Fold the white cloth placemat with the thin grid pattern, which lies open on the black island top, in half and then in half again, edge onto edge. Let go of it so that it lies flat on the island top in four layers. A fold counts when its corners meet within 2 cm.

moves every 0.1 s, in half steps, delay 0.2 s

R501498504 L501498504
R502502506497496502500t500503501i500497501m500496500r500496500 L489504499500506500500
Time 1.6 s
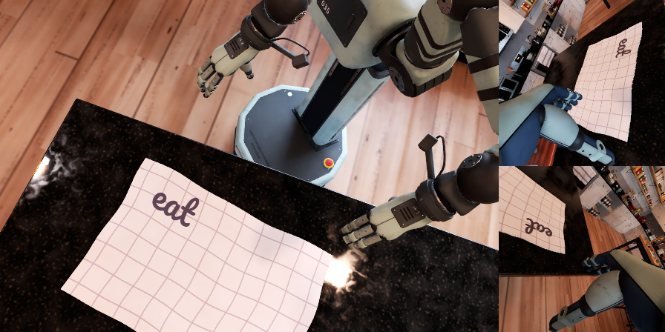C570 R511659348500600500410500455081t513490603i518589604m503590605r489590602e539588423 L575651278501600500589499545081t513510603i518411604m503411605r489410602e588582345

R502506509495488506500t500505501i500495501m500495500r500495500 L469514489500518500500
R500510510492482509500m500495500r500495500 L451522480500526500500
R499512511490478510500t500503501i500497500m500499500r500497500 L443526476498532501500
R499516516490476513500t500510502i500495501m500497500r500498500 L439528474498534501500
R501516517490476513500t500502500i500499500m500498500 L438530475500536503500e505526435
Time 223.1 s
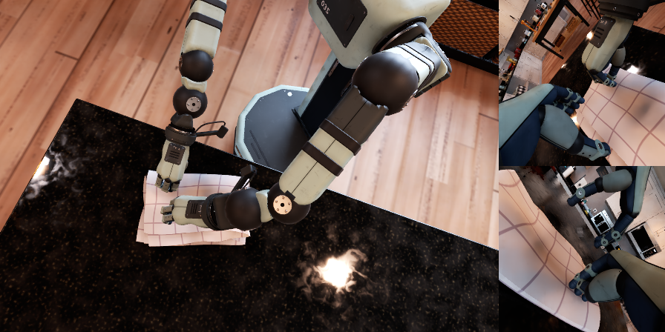C570 R484702304484593468480465408000t511546599i517538604m503538604r489538602e505646410 L495688284503600495599496483070t512502604i517420606m504420605r489419602e564609320

R502508503 L445518474488510497500
L454514480490508497500
L465510484493506498500
L481506492
hold
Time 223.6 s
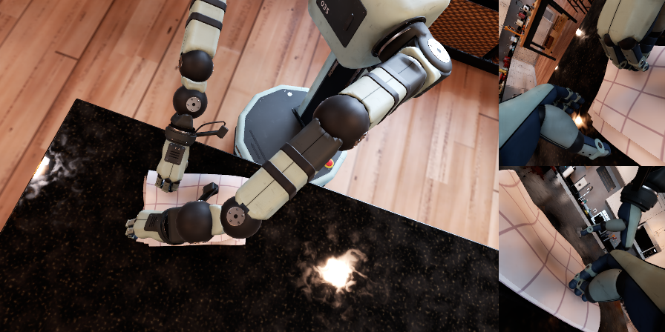C570 R484702304484593468480465408000t511546599i517538604m503538604r489538602e505646410 L479694277507598484596489475070t512502605i517420606m504420605r489419602e556630314

L502496503498500501500
hold
L502500506498498501500t500499500m500502500r500501500
L508510507501486507500t500495500i500503499m500505500r500504500
L514516505503476510500m500505500
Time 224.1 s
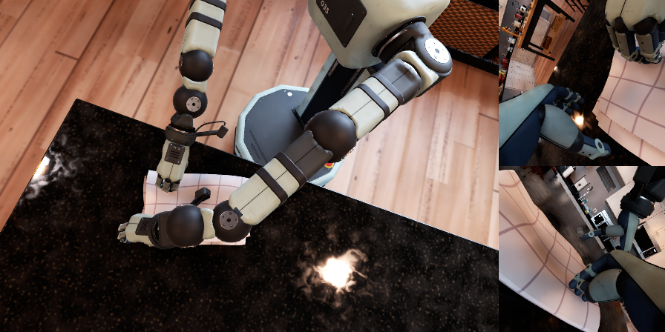C570 R484702304484593468480465408000t511546599i517538604m503538605r489538602e505646410 L476694275507598482596488474070t512502605i517420606m504420605r489419602e556638312

L514516502502480509500t500496500i500503500r500504500
L507520502t500496500i500502500m500502500
L502522503t500487500i500508501m500504500
L502520503t500499500i500501500m500501500
L501516504t500503500i501500500r500501500
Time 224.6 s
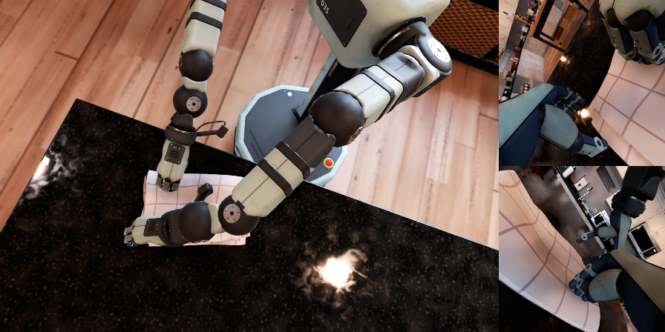C570 R484702304484593468480465408000t511546599i517538604m503538605r489538602e505646410 L478698275504599483599494486060t513496605i517424605m504425605r489424602e555629316

L502514503
L501510502i500499500
L501510502
L502508503
L502506503
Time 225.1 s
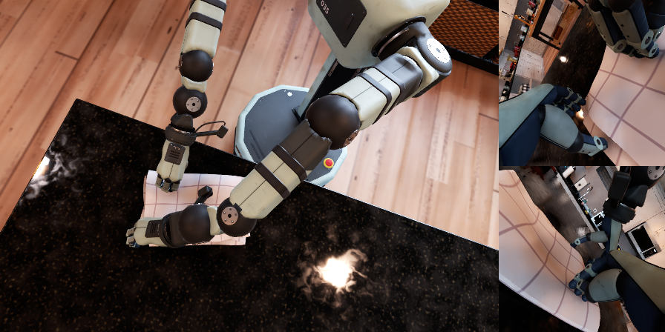C570 R484702304484593468480465408000t511546599i517538604m503538605r489538602e505646410 L478703275504599483599494486057t513496605i518426605m504426605r489425602e554631316

L502506503
hold
hold
L501496502
L498490501500498500500
L496490501
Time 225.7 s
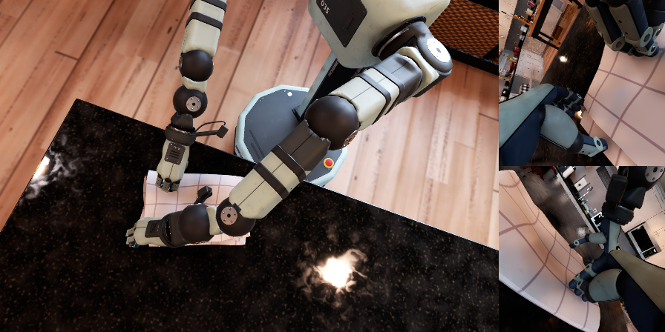C570 R484702304484593468480465408000t511546599i517538604m503538605r489538602e505646410 L478703275504598483599494486058t512496605i518425606m504426605r489425602e554632316

L494496502
L497504502
L500508503
L502508503
L502506503
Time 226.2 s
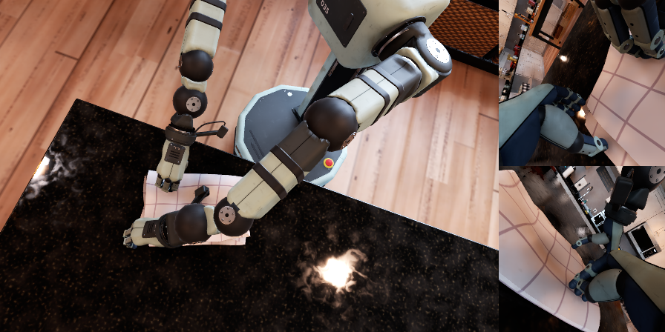C570 R484702304484593468480465408000t511546599i517538604m503538605r489538602e505646410 L477703275504599483599494486058t512496605i518425606m504426605r489425602e554633316

L502506503t500499500
hold
hold
Lt502488500
Lt502486500
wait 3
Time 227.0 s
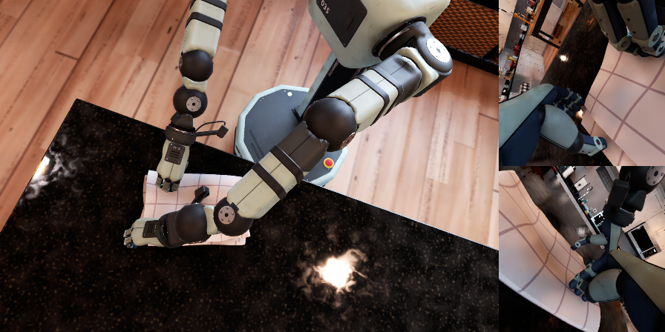C570 R484702304484593468480465408000t511546599i517538604m503538605r489538602e505646410 L477703275504598483599494487055t512493605i518425606m504426605r489425602e554634316

hold
hold
Lt502494500
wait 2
L500508503499500493500
L498508504499500486500
L498508504
hold
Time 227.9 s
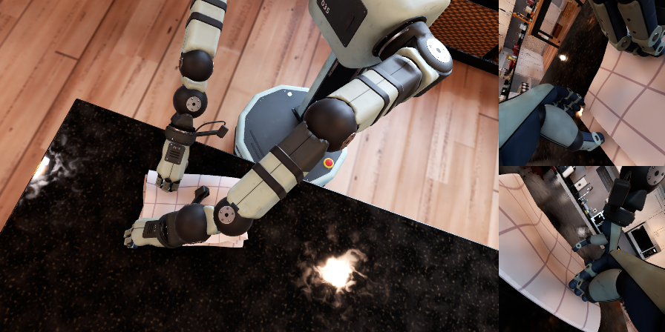C570 R484702304484593468480465408000t511546599i517538604m503538605r489538602e505646410 L477703275506598483599492487050t513488605i518425606m504426605r489425602e554635316

L504508502500500497500
hold
hold
Lt500499500
Lt501492500
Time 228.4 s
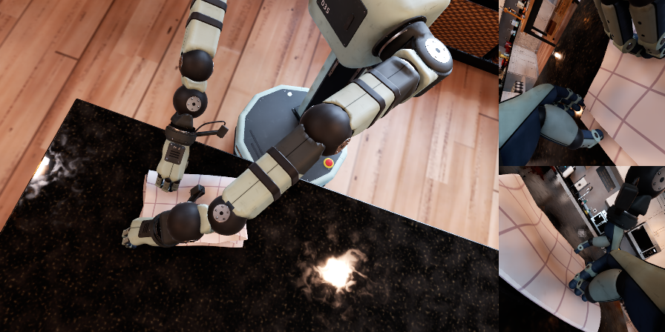C570 R484702304484593468480465408000t511546599i517538604m503538605r489538602e505646410 L476703275510598483598488486046t514484605i517427605m504426605r489425602e553638315

hold
hold
L504510502
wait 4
L504500502
L504490502
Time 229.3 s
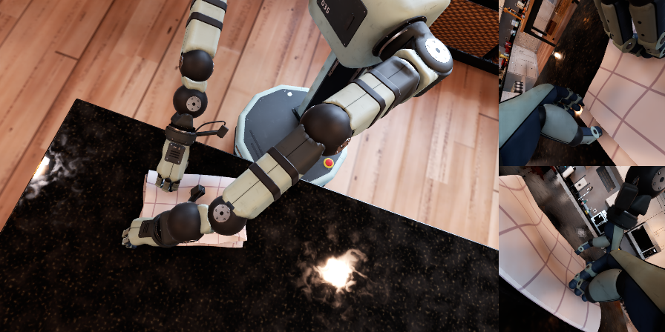C570 R484702304484593468480465408000t511546599i517538604m503538605r489538602e505646409 L476703275510598483598488486042t514480605i517426605m504426605r489425602e553638315

L502478503
L502472503
L504478505
hold
hold
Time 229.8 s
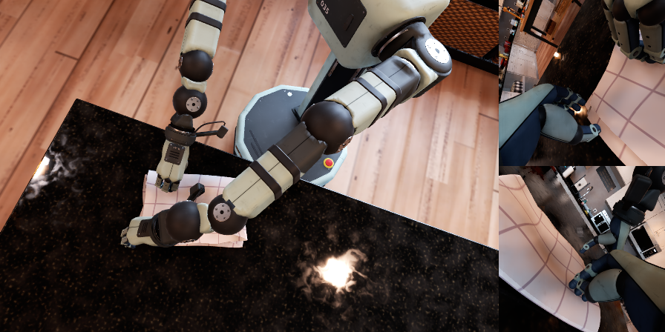C570 R484702304484593468480465408000t511546599i517538604m503538605r489538602e505646410 L477699275511598483598487486039t515477605i517425606m504426605r489425602e554635316

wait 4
L504500505
hold
hold
L501500504
Lt498513500i500507500m500506501r500507500
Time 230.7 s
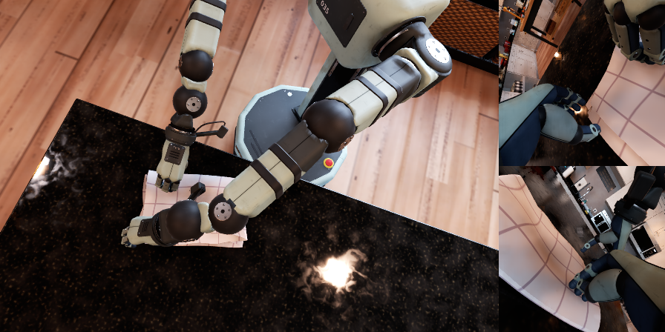C570 R484702304484593468480465408000t511546599i517538604m503538605r489538602e505646410 L477699275511598483598487487039t515477605i517425606m504426605r489425602e554634316

L505496506501498504500t498516500i500503500m500503501r500503500
L509492505502494509500t498518500i500498500m500498500r500498500
L511492507501494512500t499514500i500492500m500492500r500492500
L511494507500494510500t500513500i500490500m500489500r500490500
L506498505t500512499i500489499m500489499r500489500
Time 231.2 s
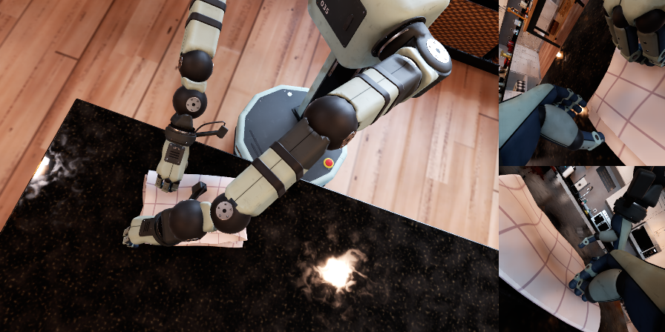C570 R484702304484593468480465408000t511546599i517538604m503538605r489538602e505646410 L477698275508598483599490488050t513491605i517428606m504429606r489428603e554631317

L504500502m500492499
L502502503i500496500
hold
hold
hold
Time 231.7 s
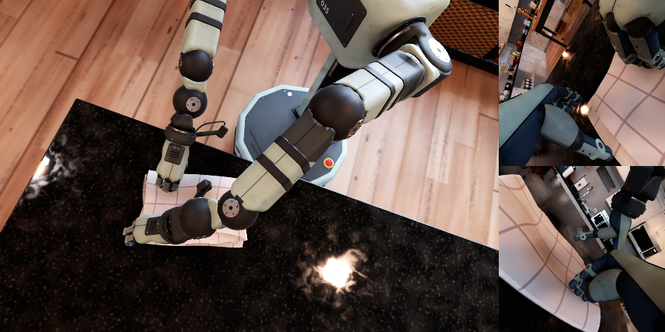C570 R484702304484593468480465408000t511546599i517538604m503538605r489538602e505646410 L479698276504599484599494491079t513506604i518414605m504415605r489414603e554627318

L500510503
L498520501499500498500
L501522502
L501518502
L502514503
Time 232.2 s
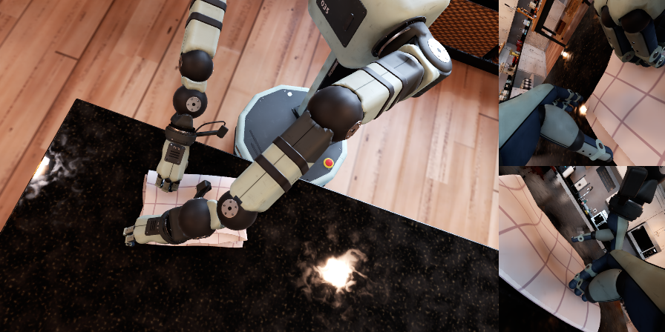C570 R484702304484593468480465408000t511546599i517538604m503538605r489538602e505646410 L478700276505599483599494491080t513507604i518414605m504414605r489414603e554628318

L501510502
L501506502
L502506503
hold
L501504502502500499500
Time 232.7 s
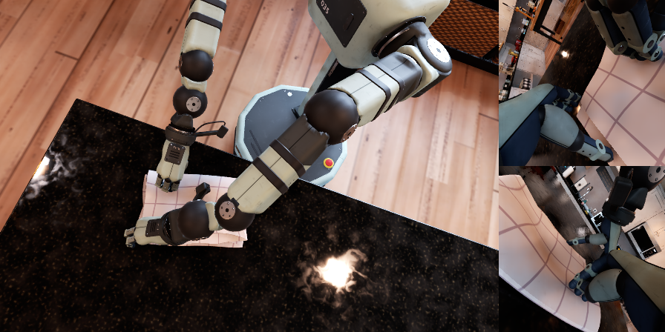C570 R484702304484593468480465408000t511546599i517538604m503538605r489538602e505646410 L478703275505598483599493491080t513507604i518414605m504414605r489414603e553630318

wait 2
Li501497498
Li501499499
Li501498499
Li501497499
hold
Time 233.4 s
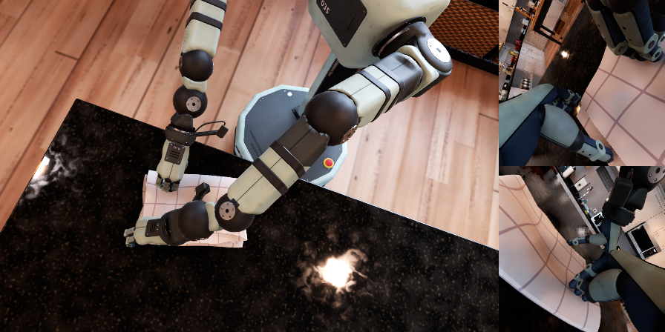C570 R484702304484593468480465408000t511546599i517538604m503538605r489538602e505646410 L478704276505599484599493491081t512508604i517415606m504414605r489414603e554631318

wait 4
Lt503486500
Lt503485500
Lt503485500
hold
hold
hold
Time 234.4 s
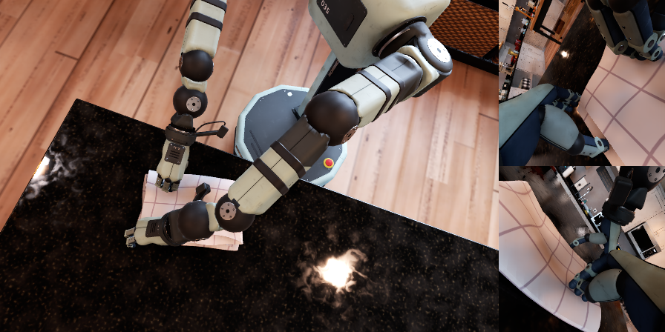C570 R484702304484593468480465408000t511546599i517538604m503538605r489538602e505646410 L478704275505599484599493491071t514497604i518413605m504414605r489414603e554631317

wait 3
L501498504
L501490504
L500482503
L497474502
L497470502
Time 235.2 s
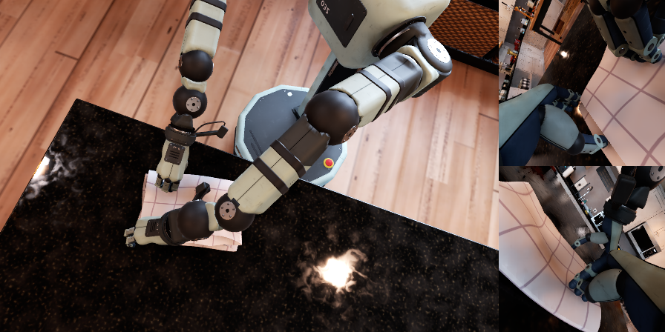C570 R483702304484593468480465408000t511546599i517538604m503538605r489538602e505646410 L478703276506599484599493491067t515493604i518413605m504414605r489414603e554630318

L500472503
L501482502i500499500
L502492503
hold
Li500501500
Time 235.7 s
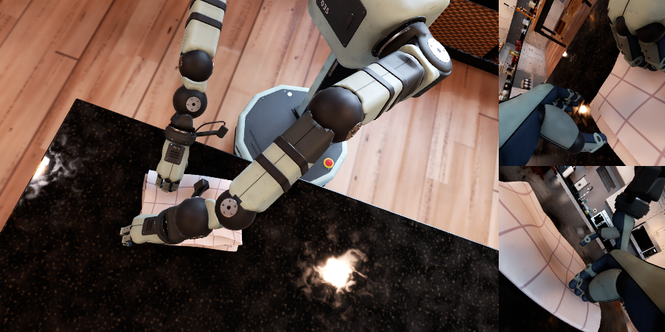C570 R484702304484593468480465408000t511546599i517538604m503538605r489538602e505646410 L477697275505599484599493491066t515491604i518413605m504414605r489414603e554628318

L504498502t497508500i499506500m500507500r500506500
L520488502504502499500t497512500m500504500r500503500
L537476502509504495500t498514500i500499500m500499500r500499499
L554464501514504495500t499513499i500495500m500492500r500493500e524476482
L564460501517504492500i500495500e530474480
L574460501515506491500i500497499r500495500e535466483
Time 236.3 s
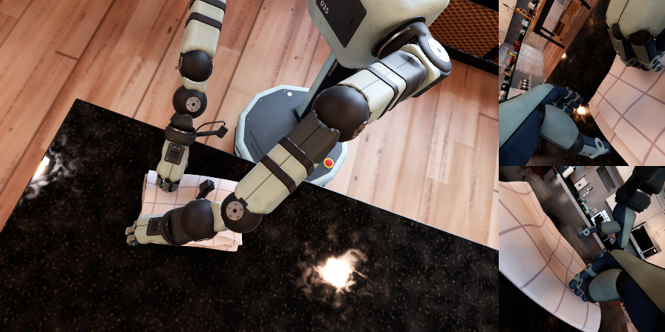C570 R483702304484593468480465408000t511546599i517538604m503538605r489538602e505646410 L481695276506599487599492489072t513502604i517417605m504418605r489417602e556625317

Re500516497 L581464503511506491500e534458491
L586470504505506491500
L589476504501506489500
L589480504497506487500
L588482505499506488500
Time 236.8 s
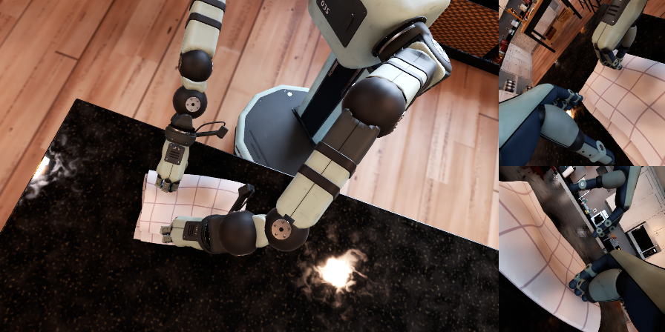C570 R484702304484593468480465408000t511546599i517538604m503538605r489538602e505647410 L501685276513599497598487484081t512510603i518414605m503411605r489410602e565613316

L589488507499504493500
L587494508
L579498510499500498500
L569500510
L560500509
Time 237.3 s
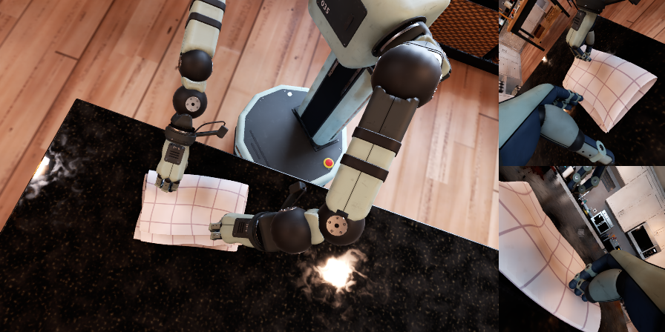C570 R484702304484593468480465408000t511546599i517538604m503538605r489538602e505647410 L525682277520598496596480480081t512510603i518414605m503411605r489410602e572601321

L549500508
L529500505
hold
hold
hold
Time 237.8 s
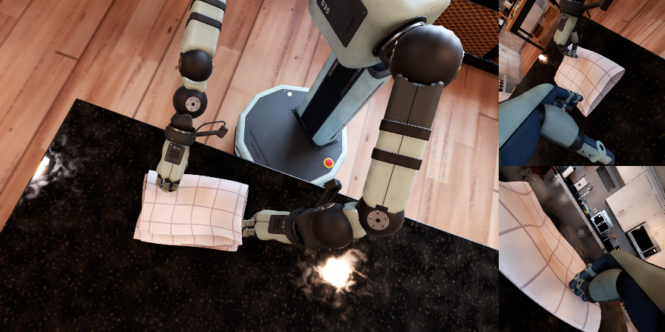C570 R484702304484593468480465408000t511546599i517538604m503538605r489538602e505647410 L539682278520598495596480481081t512510603i518414605m503411605r489410602e575596325

hold
hold
L500500500
hold
hold
L500498503
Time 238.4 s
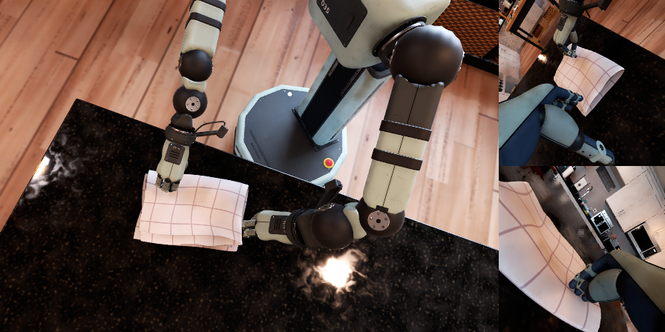C570 R484702304484593468480465408000t511546599i517538604m503538605r489538602e505647410 L539682278520598496596479481081t512510603i518414605m503411605r489410602e575596324

hold
R502506503 L497502502
R502492503 L488518501500494500500
R502476506 L479536499500490500500
R503458518500502500500 L476546496500492500500
R506448531500506500500 L482544493500496500500
R511444547500510500500 L490538497
